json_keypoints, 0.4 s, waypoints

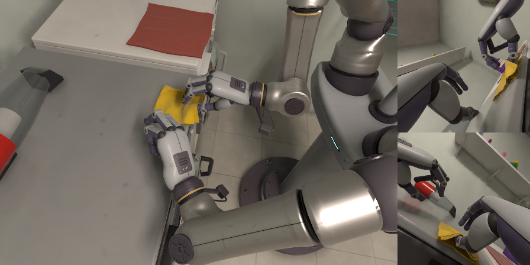R 559 6 43, 71 -20 -68, 66 -18 73, 22, tips 16 32 137, 24 71 138, 5 70 138, -11 31 88. L 655 111 66, 57 -70 -44, 4 56 -83, 40, tips 17 -23 137, 25 -80 138, 6 -80 138, -11 -31 88. Camera 607 453 574, -9 -55 -83, -100 8 5
{"right": {"points": [474.1, 29.7, 124.7, 545.0, 9.6, 27.7, 572.5, 2.3, 58.3], "thumb": [16.2, 32.0, 136.6], "index": [24.2, 71.1, 137.7], "middle": [5.5, 69.5, 137.9], "ring": [-10.9, 30.5, 88.1]}, "left": {"points": [586.5, 194.5, 118.8, 656.0, 128.0, 40.9, 653.4, 94.2, 90.8], "thumb": [16.6, -23.1, 136.9], "index": [25.1, -79.8, 137.9], "middle": [5.5, -80.0, 137.6], "ring": [-10.9, -30.5, 87.8]}}

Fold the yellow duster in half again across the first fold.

{"right": {"points": [474.1, 29.7, 124.6, 549.1, 8.5, 32.2, 568.4, 3.4, 53.7], "thumb": [16.3, 36.8, 136.6], "index": [24.0, 64.4, 137.7], "middle": [5.5, 61.1, 138.0], "ring": [-10.9, 30.6, 88.3]}, "left": {"points": [586.6, 194.5, 118.8, 656.0, 128.0, 40.8, 653.4, 94.1, 90.9], "thumb": [16.6, -22.4, 136.3], "index": [25.0, -79.8, 138.0], "middle": [5.5, -80.0, 137.4], "ring": [-10.9, -30.5, 87.9]}}
